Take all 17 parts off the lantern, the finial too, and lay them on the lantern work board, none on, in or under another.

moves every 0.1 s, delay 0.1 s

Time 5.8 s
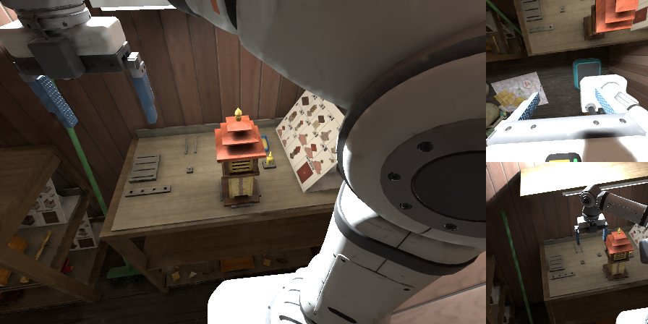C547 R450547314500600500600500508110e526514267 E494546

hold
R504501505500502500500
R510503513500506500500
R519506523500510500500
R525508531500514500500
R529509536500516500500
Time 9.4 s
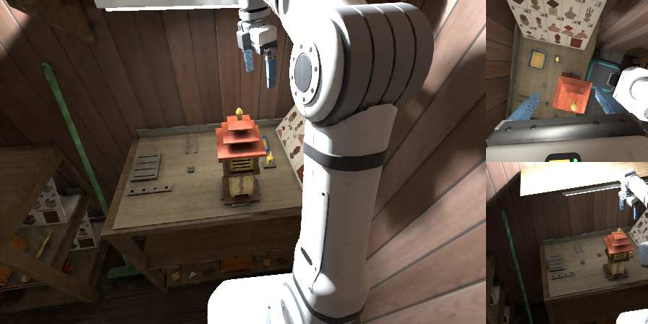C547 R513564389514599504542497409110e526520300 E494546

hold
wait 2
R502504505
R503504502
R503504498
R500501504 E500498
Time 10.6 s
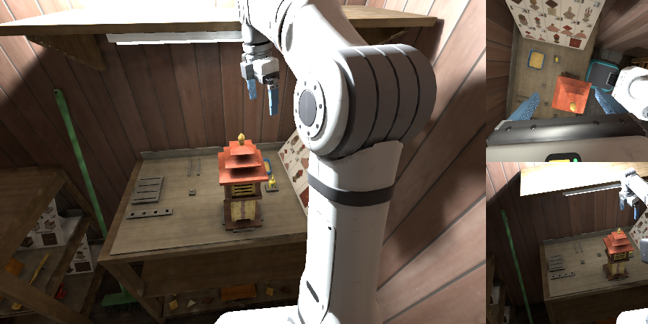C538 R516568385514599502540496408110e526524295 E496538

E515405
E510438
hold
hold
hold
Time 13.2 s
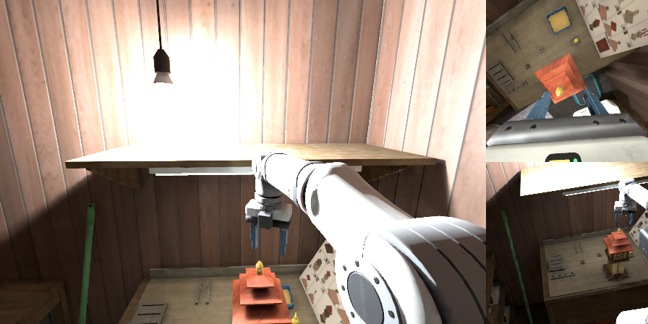C513 R516589372502600503594499467065e532533280 E500512

R492504499498484501500
R493505499498484500494
R494504499499485500500
R495503499499487501500
R496502498499490501500
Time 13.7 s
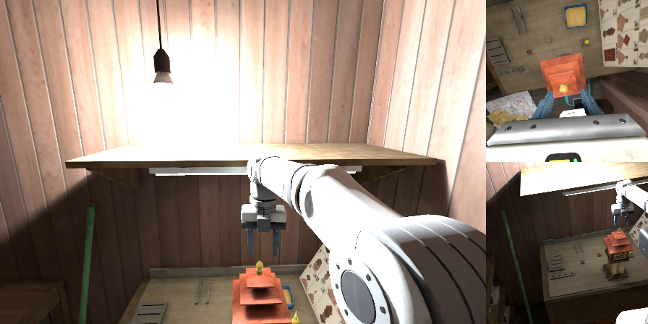C513 R512591372501600501600499495052e531533281 E500512

R497501499499493500500
R498501499
R499500500500499500503
hold
R500499500500500500497
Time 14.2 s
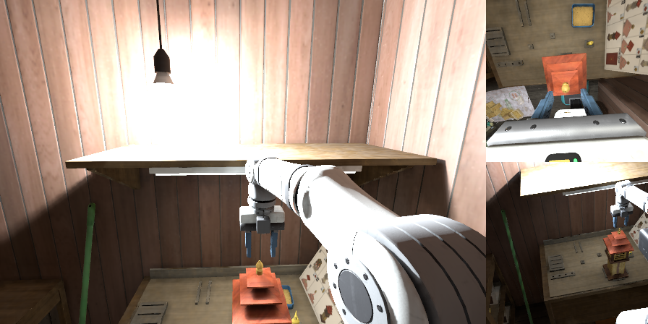C513 R511592372501600500600499504055e531533281 E500512

hold
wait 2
E500502
E497519
E492548
E487582
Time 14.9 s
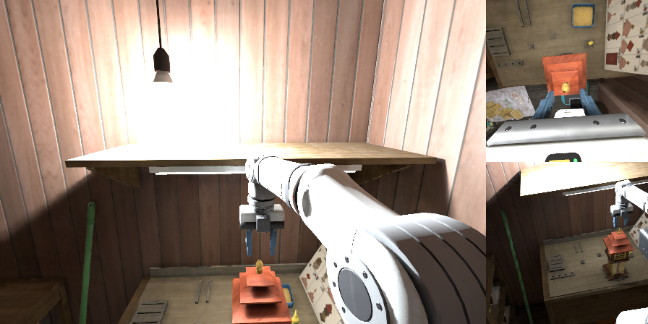C513 R511591372501600500600499504050e531533281 E500513

E483606
E482611
E484595
E490562
hold
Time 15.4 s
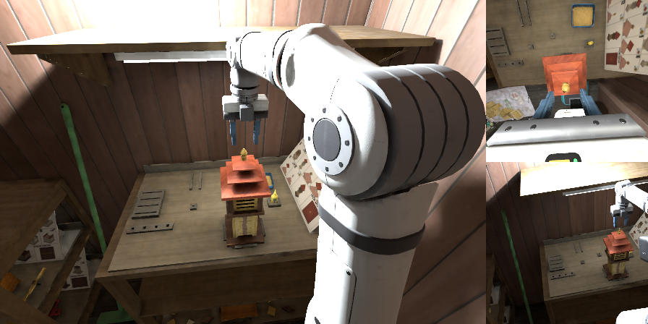C541 R500578374501600500599499511050e527520285 E495540

hold
hold
hold
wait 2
R500505500500500500497
R499511500500500500490
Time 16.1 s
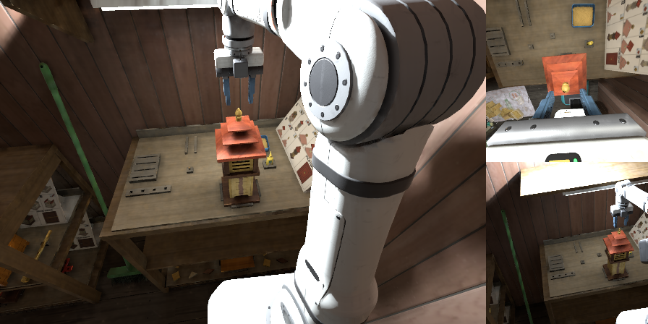C547 R498576375501600500599499512050e526517287 E494546

R498517499
R498520499501500501488
R499522499
R500521499
R500517499
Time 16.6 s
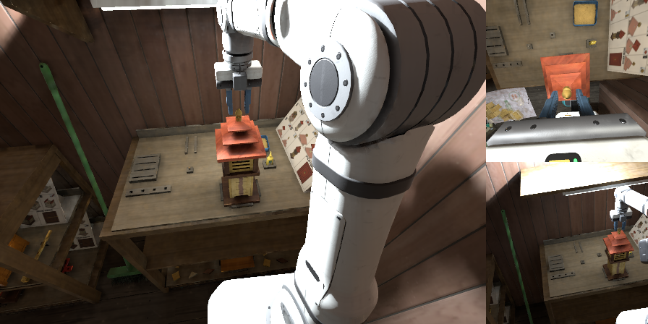C547 R497584375500600500599500512034e526517287 E494546

R499510499
R500504499
R500501500500500500503
hold
hold
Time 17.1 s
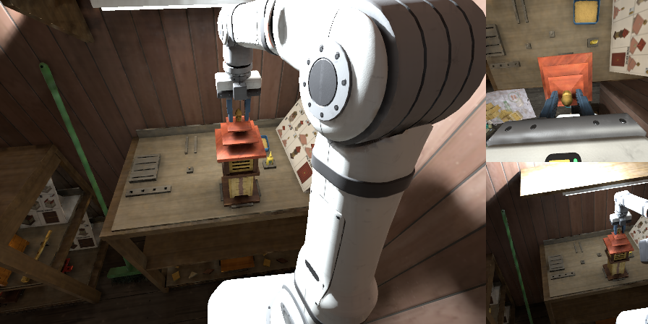C547 R497589375500600500599500512034e525517287 E494546

R500499500500500500495
hold
hold
R500500500500500500505
R500500499500500500514
R500500499500500500494
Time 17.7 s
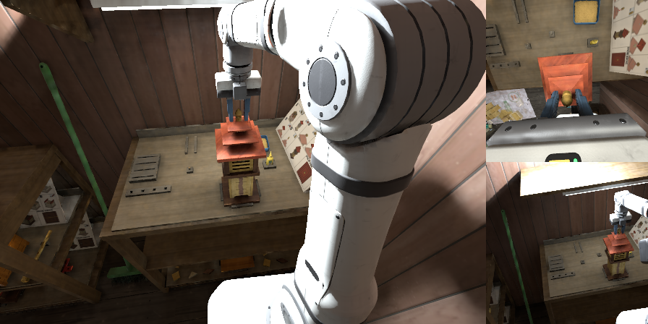C547 R497589375500600500599500512032e525517287 E494546

hold
hold
R500500500500500500494
R500500500500500500494
R500500500500500500494
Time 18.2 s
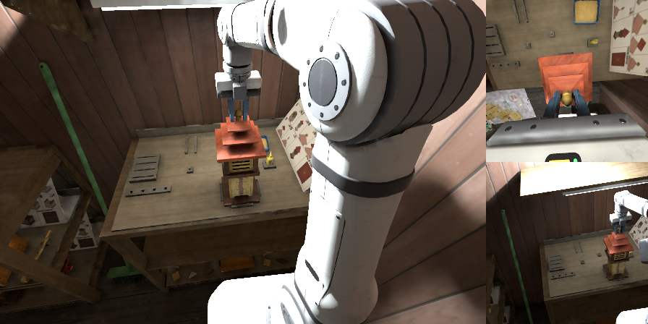C547 R497589375500600500599500512026e525517287 E494546

R500500500500500500494
R500500500500500500494
hold
R500500500500500500494
R500500500500500500494
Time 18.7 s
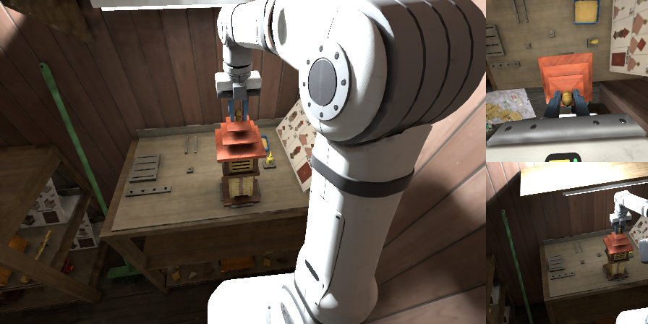C547 R497589375500600500599500512020e525517287 E494546

hold
hold
R500500500500500500504
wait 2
R500499500
R500497500
R500495500
R500493500
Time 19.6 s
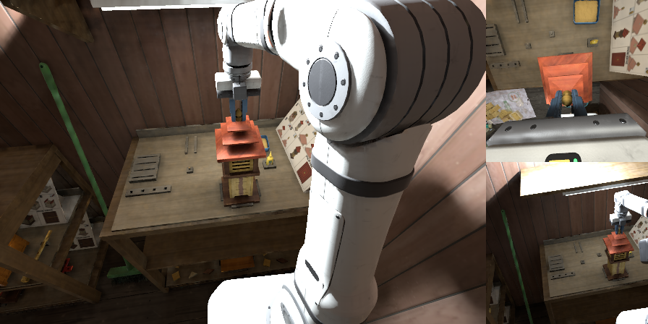C547 R497589375500600500599500512018e525517287 E494546

R500492499
R500492499
R501491499
R501491499
R500492500
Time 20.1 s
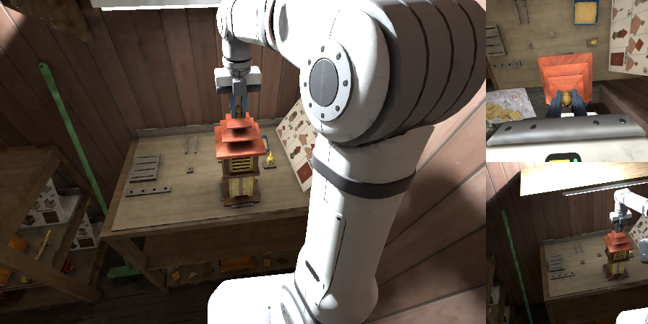C547 R497586374500600500599500512018e526517286 E494546

R500493500
R500493500
R500493499
R500494499
R499495499
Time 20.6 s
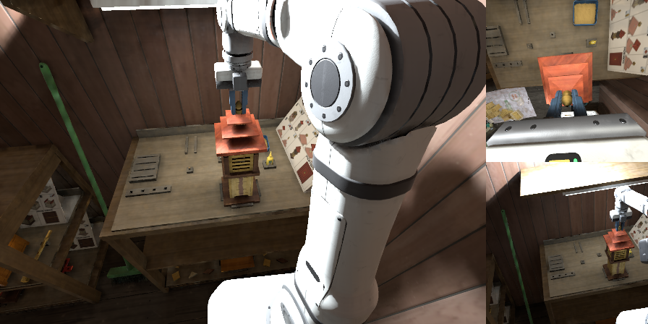C547 R497583374500600500599500512018e526517286 E494546

hold
hold
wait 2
R501500500
R501502500
R501504500
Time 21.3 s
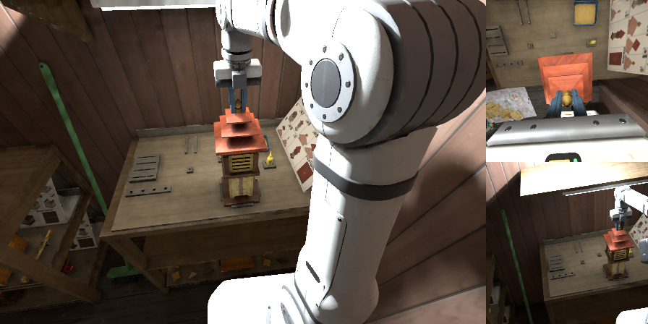C547 R497582374500600500599500512018e526517286 E494546

R500504500
R500504500
R501505499
R501505499
R500504500
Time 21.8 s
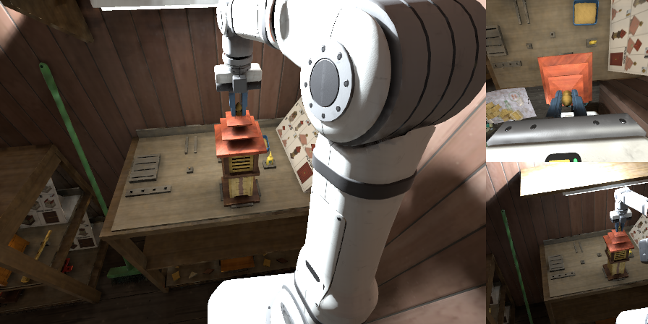C547 R497585374500600500599500512018e526517286 E494546

R499504500
R499504500
R500504499
R501503499
R501503499
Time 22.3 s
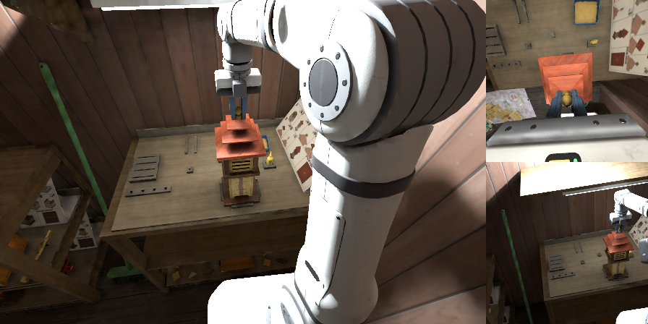C547 R497588374500600500599500512018e525517287 E494546

R500501500
R500500500
hold
R500499500
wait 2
R500499500500499500500
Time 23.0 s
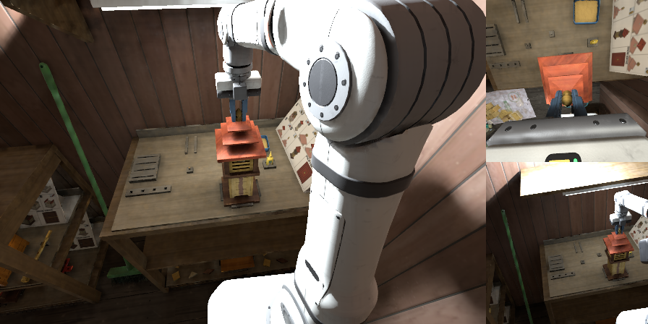C547 R497589375500600500599500512018e525517287 E494546

R500499500500497500500
R500499500500494500500
R500500500500492500500
R500500500500491500500
R500500500500491500500
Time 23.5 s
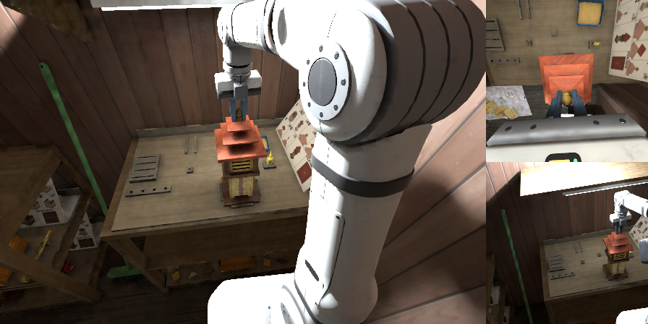C547 R497589375500600500598500521018e525517287 E494546

R500500500500491500500
R500500500500491500500
R500500500500492500500
R500500500500495500500
R500500499500496500500
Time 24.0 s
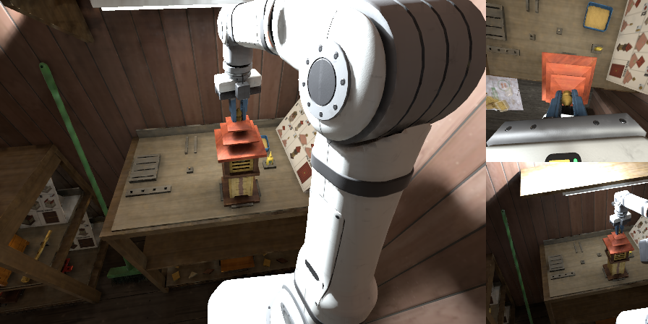C547 R497589375500600500594500534018e525517287 E494546

R500500499500497500500
R500500500500497500500
R500500500500497500500
R500500500500495500500
R500500500500493500500
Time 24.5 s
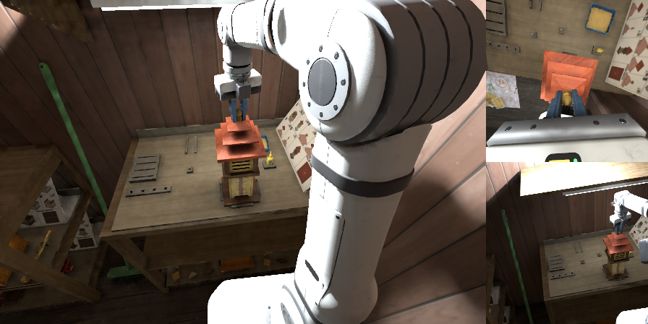C547 R497589375500600500592500539018e525517287 E494546

R500500500500491500500
R500499500500491500500
R500499500500492500500
R500500500500495500500
R500500499500496500500
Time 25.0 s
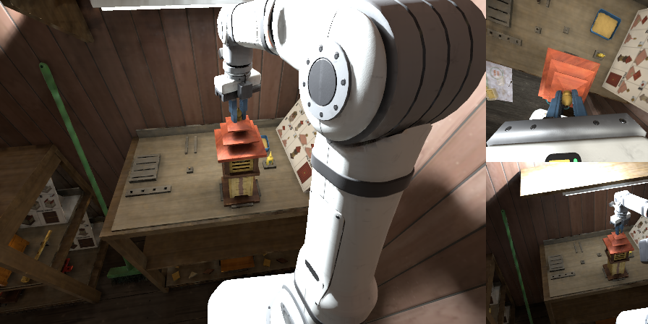C547 R497589375500600500586500552018e525517287 E494546

R500500499500497500500
R500500500500497500500
R500500500500497500500
R500500500500495500500
R500500500500493500500
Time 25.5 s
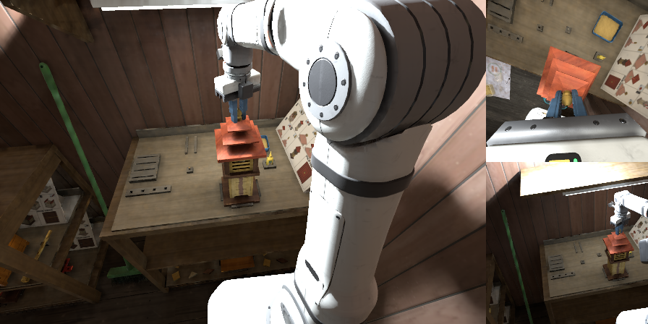C547 R497589375500600500583500556018e525517287 E494546

R500500500500492500500
R500500499500492500500
R500500499500494500500
hold
R500500500500499500500
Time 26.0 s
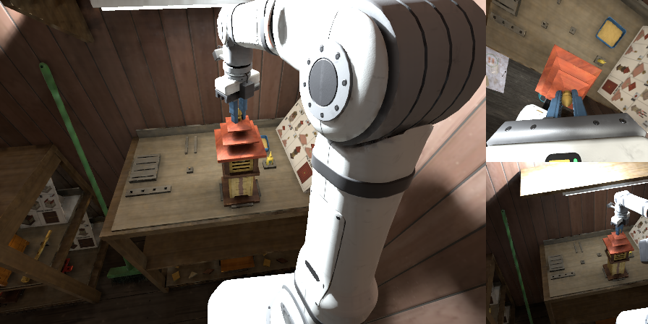C547 R497589374500600500576500565018e525517287 E494546

R500500500500499500500
hold
R500500500500499500500
hold
hold
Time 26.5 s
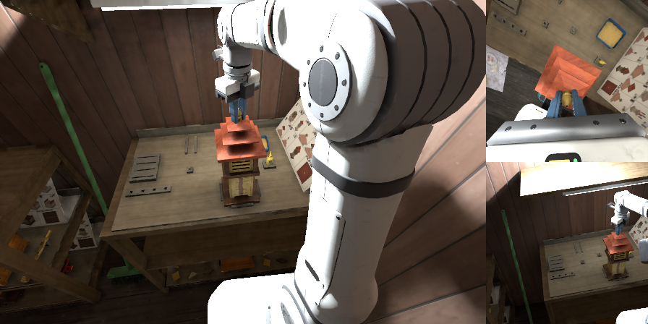C547 R497589375500600500575500567018e525517287 E494546

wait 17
R500500499500498500500
R500500499500492500500
R500500500500486500500
R500500500500484500500
R500500500500483500500
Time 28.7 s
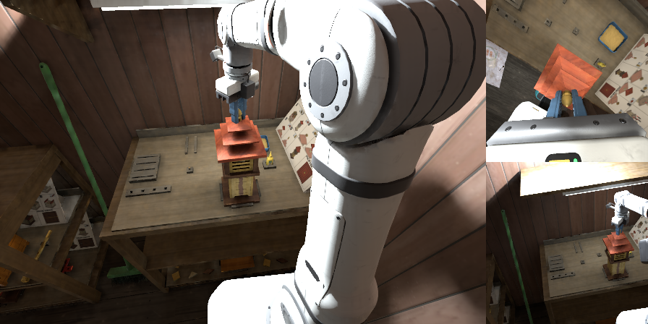C547 R497589374500600500568500574018e525517287 E494546

R500500500500483500500
R500500500500483500500
R500500500500483500500
R500500500500483500500
R500500500500484500500
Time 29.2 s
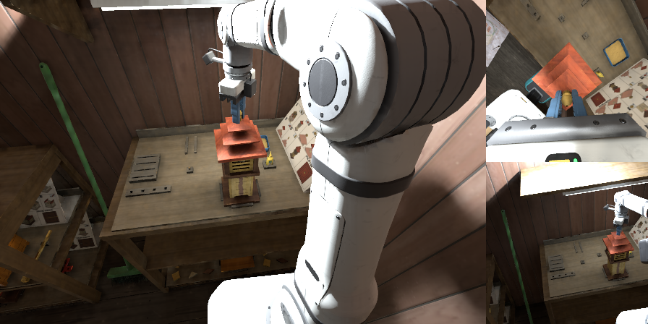C547 R497589374500600500544500590018e525517287 E494546

R500500500500488500500
R500500500500492500500
R500500500500494500500
R500500500500495500500
R500500500500495500500
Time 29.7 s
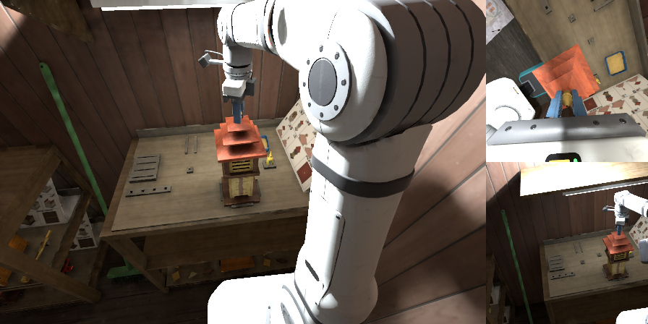C547 R497589375500600500526500597018e525517287 E494546

R500499500500494500500
R500499500500494500500
R500499500500494500500
R500500499500493500500
R500500499500489500500
